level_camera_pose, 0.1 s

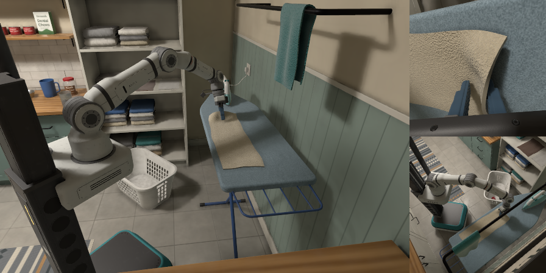R 99 581 1265, 17 92 -35, -7 37 93, 22. Camera 1481, 0 48 87, 100 0 0
R525645566517592465493537593022

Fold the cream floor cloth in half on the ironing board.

R523645570520591465494537593033
